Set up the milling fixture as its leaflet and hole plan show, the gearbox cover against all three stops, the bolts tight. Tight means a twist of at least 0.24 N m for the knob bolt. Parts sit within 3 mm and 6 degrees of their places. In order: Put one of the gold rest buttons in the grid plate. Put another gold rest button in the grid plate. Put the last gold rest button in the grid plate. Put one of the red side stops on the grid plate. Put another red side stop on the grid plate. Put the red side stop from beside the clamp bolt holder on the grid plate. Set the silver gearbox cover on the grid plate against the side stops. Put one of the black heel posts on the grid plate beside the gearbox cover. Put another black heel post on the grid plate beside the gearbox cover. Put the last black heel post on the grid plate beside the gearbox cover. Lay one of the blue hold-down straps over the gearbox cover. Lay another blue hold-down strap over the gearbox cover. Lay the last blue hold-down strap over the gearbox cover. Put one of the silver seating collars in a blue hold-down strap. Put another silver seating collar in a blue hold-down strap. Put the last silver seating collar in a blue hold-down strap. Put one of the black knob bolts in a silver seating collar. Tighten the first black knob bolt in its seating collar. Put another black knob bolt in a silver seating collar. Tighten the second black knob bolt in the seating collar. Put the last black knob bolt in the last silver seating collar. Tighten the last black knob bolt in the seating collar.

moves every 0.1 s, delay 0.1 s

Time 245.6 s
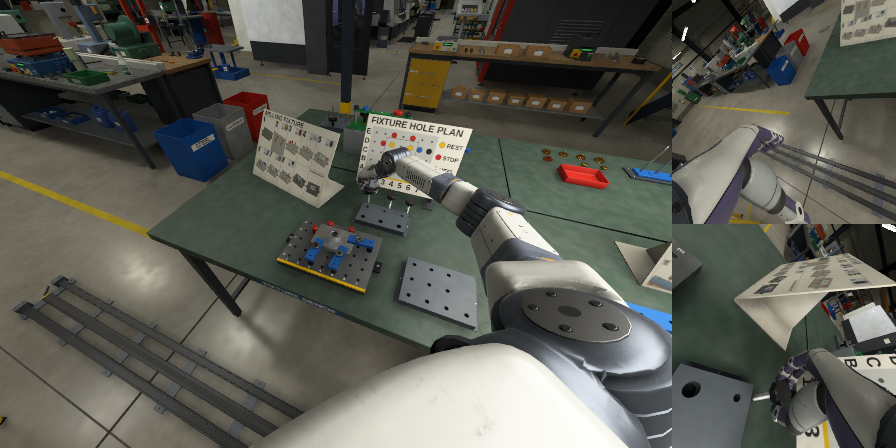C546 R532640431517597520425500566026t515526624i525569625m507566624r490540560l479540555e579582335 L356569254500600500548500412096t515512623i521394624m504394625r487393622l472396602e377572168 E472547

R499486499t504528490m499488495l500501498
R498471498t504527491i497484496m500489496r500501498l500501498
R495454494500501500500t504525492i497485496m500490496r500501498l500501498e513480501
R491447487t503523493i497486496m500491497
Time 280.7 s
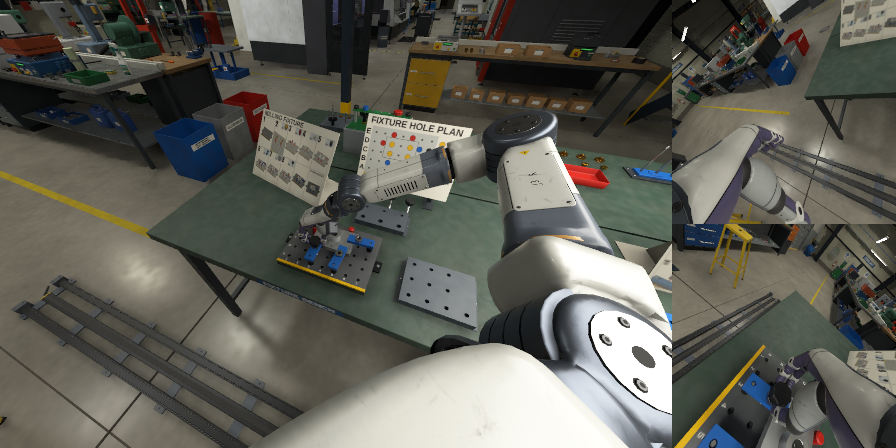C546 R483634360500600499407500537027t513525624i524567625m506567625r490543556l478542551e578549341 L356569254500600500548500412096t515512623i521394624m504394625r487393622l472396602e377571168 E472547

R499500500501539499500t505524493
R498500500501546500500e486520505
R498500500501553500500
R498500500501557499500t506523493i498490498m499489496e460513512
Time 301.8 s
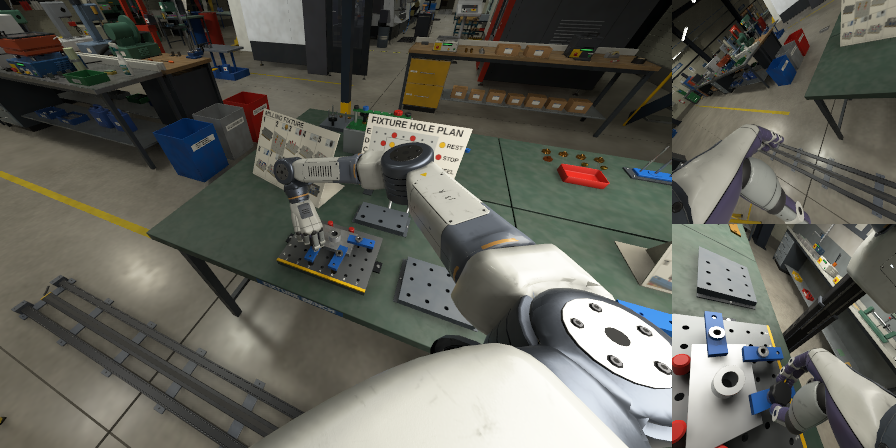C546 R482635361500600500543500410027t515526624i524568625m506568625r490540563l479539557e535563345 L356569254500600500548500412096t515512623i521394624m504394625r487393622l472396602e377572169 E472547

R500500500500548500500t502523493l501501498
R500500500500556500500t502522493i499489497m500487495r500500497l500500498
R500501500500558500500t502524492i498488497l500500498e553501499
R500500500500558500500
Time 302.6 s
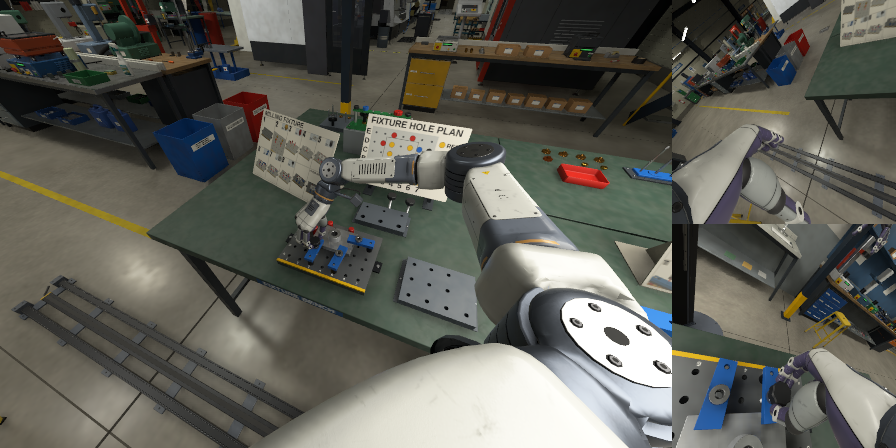C546 R482635361501600500421501439027t515526624i524568625m506567626r490541558l479540552e566561345 L356569254500600500548500412096t515512623i521394624m504394625r487393622l472396602e377572169 E472547

R499501500500549501500t503523493e527475493
R499500500500541500500t503521493r500501499l500501499
R499500500500534500500t503521494i498491498m500490496r500502499
R499500500500529500500t503523493m500489496
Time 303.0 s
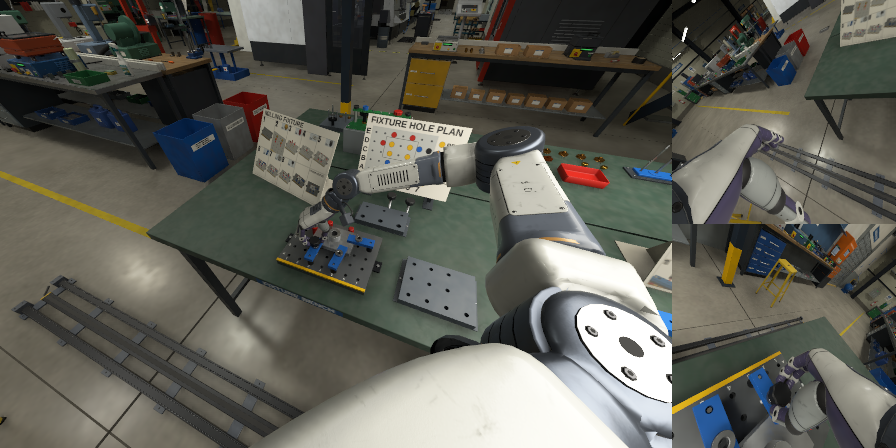C546 R482634361501600500400501495027t515525624i524568625m505567625r490541556l478541551e577553342 L356569254500600500548500412096t515512623i521394624m504394625r487393622l472396602e376572169 E472547

R499500499500527500500t503527491i498489497m500488495e502487499
R499500499500528500500
R499501499500529500500
R499500500500530500500m500487495r499500500
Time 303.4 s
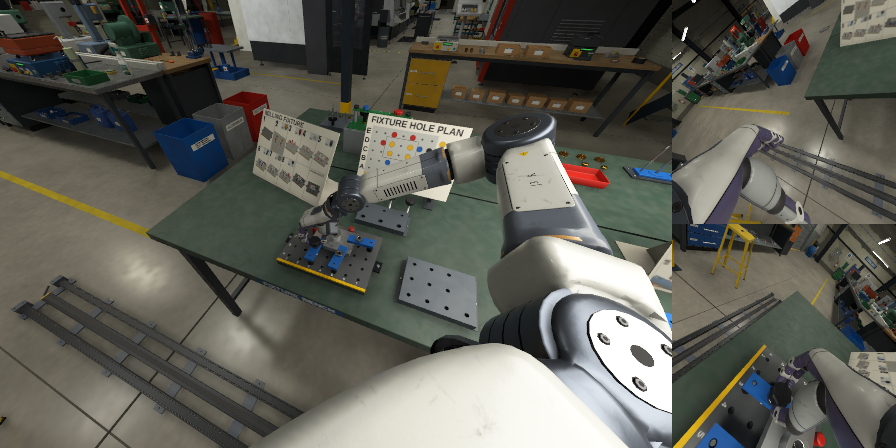C546 R483634360500600499405501531027t514525624i523567625m505567625r490543556l478542551e578548341 L356569254500600500548500412096t515512623i521394624m504394625r487393622l472396602e377572169 E472547

R499500500501531500500
R499500500501540499500
R499500500501549499500
R499500500500556500500e470519509
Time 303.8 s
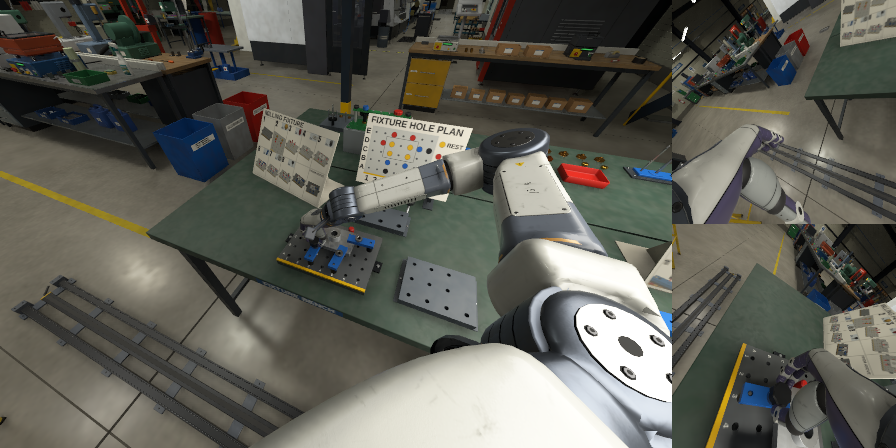C546 R483634360500600499435501576027t513525624i523568625m506567625r490543556l478542551e577556342 L356569254500600500548500412096t515512623i521394624m504394625r487393622l472396602e376572169 E472547

R499500501500558500500
R498500501500559499500t505525492e452515511
R499500501501559499500
R499500500501559498500e447516506
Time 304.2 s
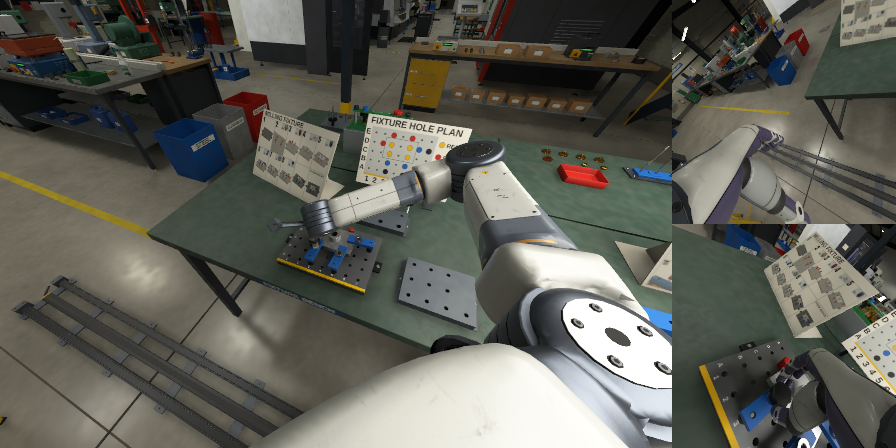C546 R482635361499600499505501600027t513525624i523567625m506567625r490543556l478542551e561563345 L356569254500600500548500412096t515512623i521394624m504394625r487393622l472396602e377572169 E472547

R499500500500557499500
R499500500500540498500
R499500500500519499500
hold
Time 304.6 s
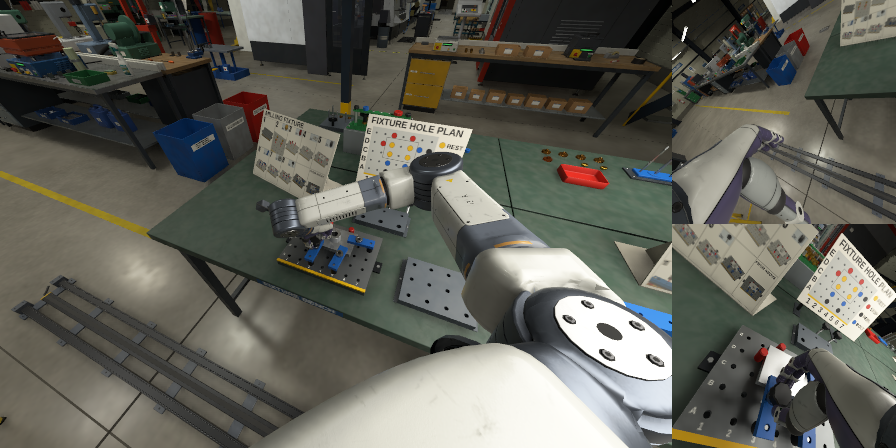C546 R483635360499600500554500584027t512525624i523567625m506567625r490543556l478542551e550567346 L356570254500600500548500412096t515512623i521394624m504394625r487393622l472396602e377572169 E472547

Rt507524492i499490497m500487495
R499500500499501499500
hold
hold
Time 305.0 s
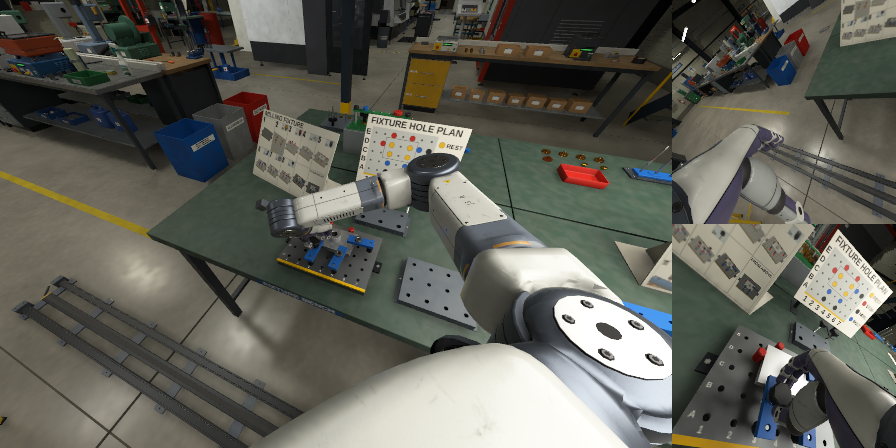C546 R482635360500600500556500583027t512526624i524567625m506568625r490543556l478542551e549568346 L356569254500600500548500412096t515512623i521394624m504394625r487393622l472396602e377572169 E472547

Rt504514497i499494499m500492498
Rt500501500i500499500m500499500
Rt500498500i500502500m500502500
R499501500t500496500i500504500m500504500
Rt501492500i500508500m500508500r500499502l500499501
Rt502493500i500508500m500508499r500498504l500499504
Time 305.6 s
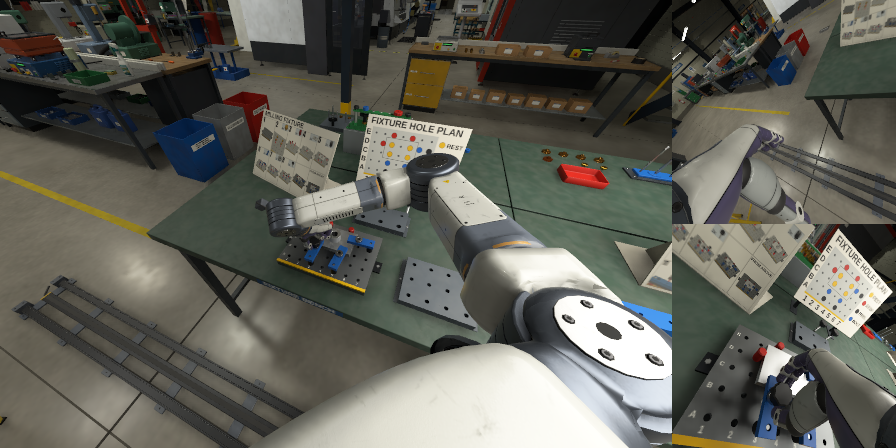C546 R482635360500600500556500583034t512523624i524571625m506571626r490543556l478542551e548568345 L356570254500600500548500412096t515512623i521394624m504394625r487393622l472396602e377572169 E472547

Rt502496500i500504500m500505499r500499503l500499503
Rt502499500m500501499r500499506l501499505
R500500500500490500500m500499500
R500500501500471500500r500500504l500500503e522488501
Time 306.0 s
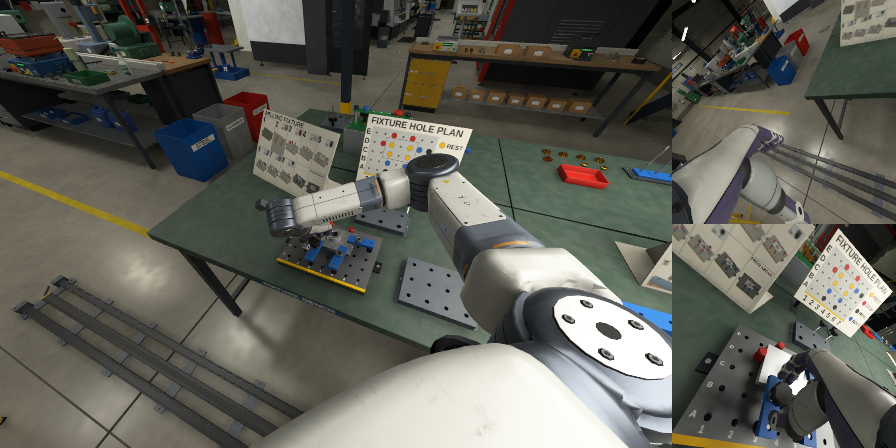C546 R482635360500600500554500584045t514517624i524576625m506577625r490541562l478540556e549568346 L356570254500600500548500412096t515512623i521394624m504394625r487393622l472396602e377572169 E472547

R500500501500453500500r500500502l500500502
R501499500500444500500r500500502e545482497
R501500499500442500500
R501500499500442501500l501500501e548483491
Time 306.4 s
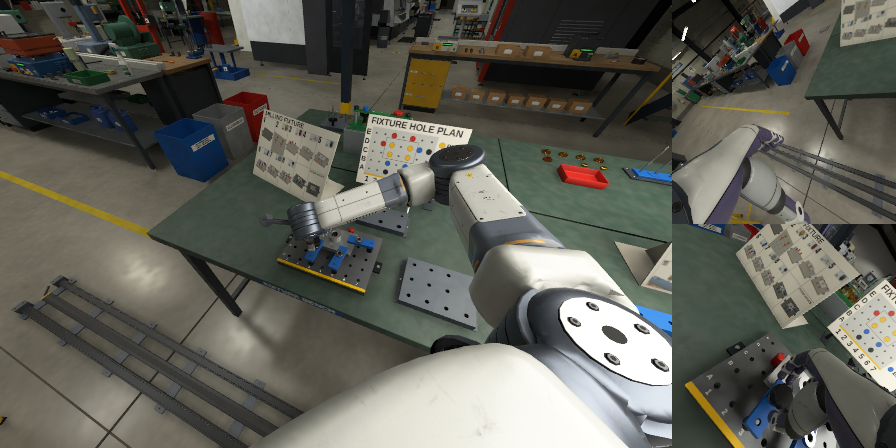C546 R482635361501600500490500599044t514517624i524576625m506577625r490541565l478540558e564562345 L356570254500600500548500412096t515512623i521394624m504394625r487393622l472396602e377573169 E472547

R501500500500452501500r500500501
R500499500500472501500
R499499499500490501500l500499501
hold
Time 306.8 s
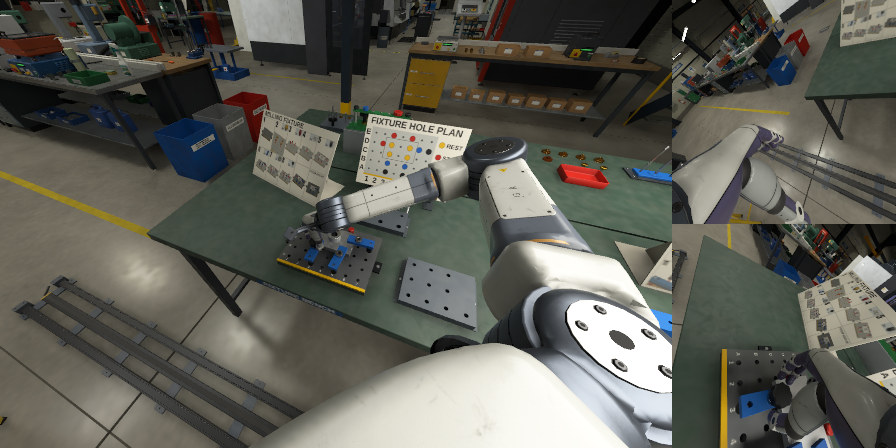C546 R482635360500600500449500586044t514517624i524576625m506577625r490541566l479540559e573558343 L356570254500600500548500412096t515512623i521394624m504394625r487393622l472396602e377572169 E472547

R500500500
hold
hold
hold
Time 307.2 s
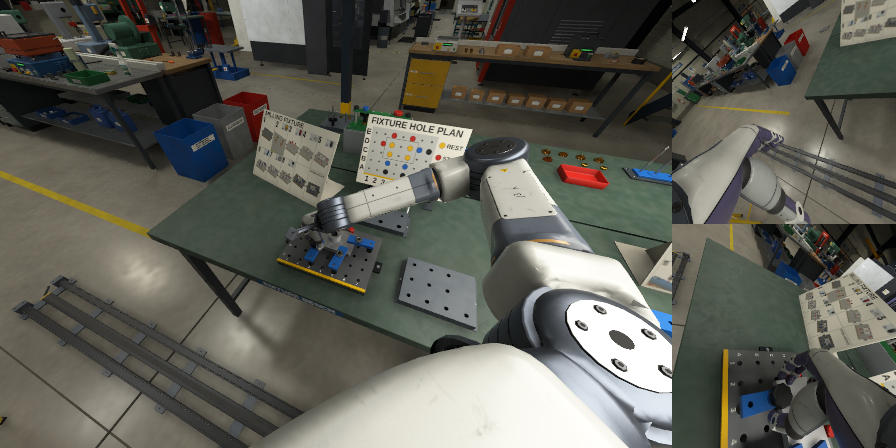C546 R482635360500600500449500586044t514517624i524576625m506577625r490541566l478539560e574558343 L356570254500600500548500412096t515512623i521394624m504394625r487393622l472396602e377572169 E472547

R501501500
hold
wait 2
Rt501505500i499495500m500495500
hold
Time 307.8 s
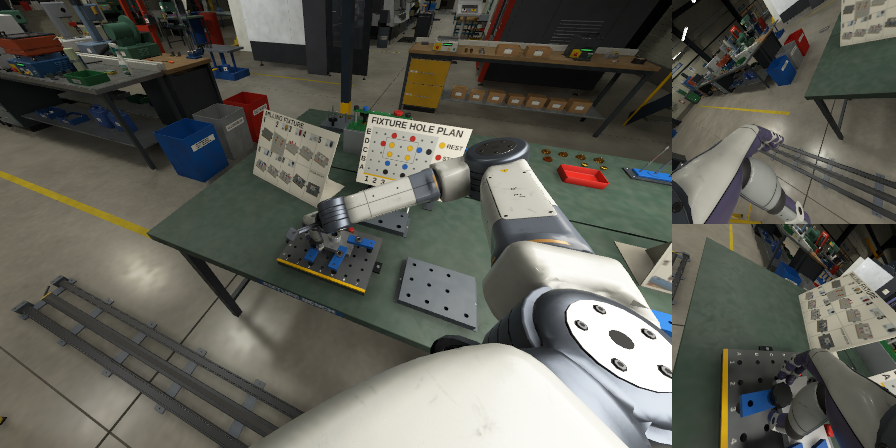C546 R483635360500600500449500586043t514518624i524575625m506576625r490541566l478539560e574559343 L356570254500600500548500412096t515512623i521394624m504394625r487393622l472396602e377572169 E472547

Ri500495500
Rt500503500i500495500m500495500
Rt500503500i500495500
Ri500495500m500495500
